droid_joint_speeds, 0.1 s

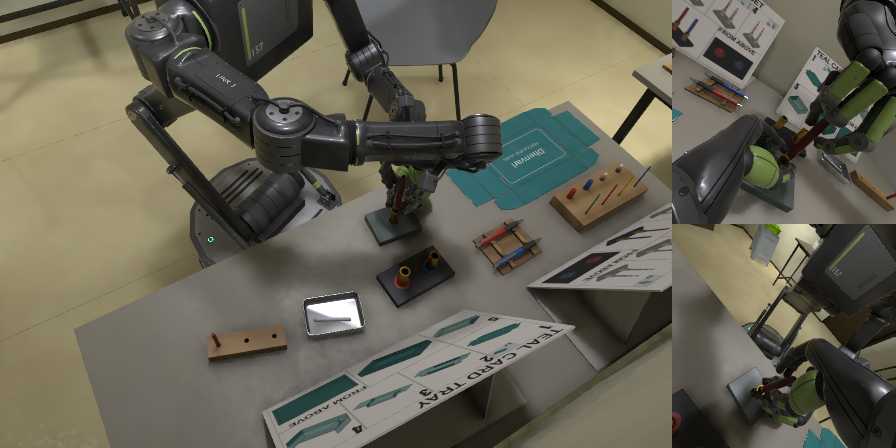R joints 94 10 -97 53 125 -113 -129, 483 -85 880, 0 0 -100, -100 6 0, 25, tips 15 27 124, 24 66 125, 7 67 125, -10 40 66, -21 39 60. L joints 18 14 -35 103 43 -36 59, 483 -77 808, 1 -95 -31, -100 0 0, 7, tips 15 -31 124, 15 -63 126, 7 -43 74, -10 -40 66, -21 -39 60. Torso joints 307. Base. Camera 714 -633 1640, -31 45 -84, 80 60 3

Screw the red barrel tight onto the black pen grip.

[0.00, 0.00, 0.00, 0.00, 0.00, 0.00, 0.00, 0.80, 0.000, 0.039, 0.000, 0.000, -0.039, 0.000, 0.000, -0.049, 0.000, 0.000, 0.000, 0.000, 0.000, 0.000, 0.000, 0.00, 0.00, 0.00, 0.00, 0.00, 0.00, 0.00, 0.97, -0.001, -0.035, -0.001, 0.012, 0.062, 0.000, 0.000, 0.000, 0.000, 0.000, 0.000, 0.000, 0.000, 0.000, 0.000, 0.000, 0.000, 0.000, 0.00]
